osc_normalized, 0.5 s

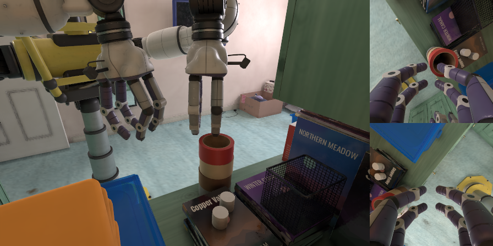R 708 -59 223, 12 6 -99, -91 -40 -14, 26, tips 30 -26 235, 29 26 235, -29 25 234, -29 -25 234. L 824 102 217, 9 -10 -99, 66 -74 13, 28, tips 29 29 234, 29 -25 234, -29 -23 235, -29 23 235. Camera 1203 -301 482, -69 59 -42, 65 76 -2

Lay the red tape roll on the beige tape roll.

[0.000, 0.000, 0.000, 0.000, 0.000, 0.000, 0.74, 0.000, 0.000, 0.000, 0.000, 0.000, 0.000, 0.000, 0.000, 0.000, 0.000, 0.000, 0.000, -0.453, 0.300, 0.214, 0.000, 0.000, 0.000, 0.75, 0.000, -0.012, 0.003, 0.000, 0.007, 0.003, 0.000, 0.000, 0.000, 0.000, 0.000, 0.000]
